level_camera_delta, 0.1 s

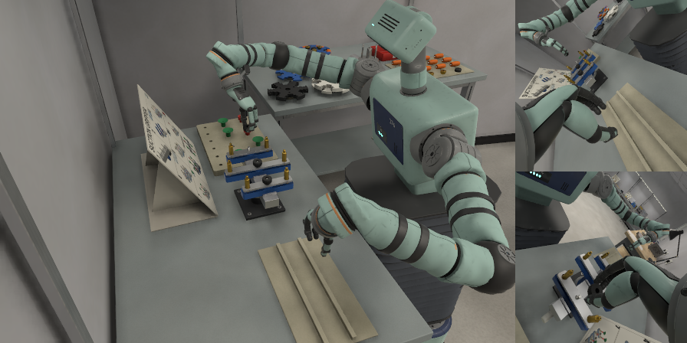R -45 558 1003, 0 100 0, 56 0 -83, 20, tips 13 22 106, 18 54 106, 4 54 106. L 110 611 584, -1 100 0, 31 0 -95, 36, tips 13 -15 104, 18 -64 105, 3 -63 105. Base. Camera 750, -2 58 81, 100 3 0

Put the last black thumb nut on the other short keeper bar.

R499518491500499500485t500508499i500496499m500496498 L500500500500500500501t500500500 B500500500
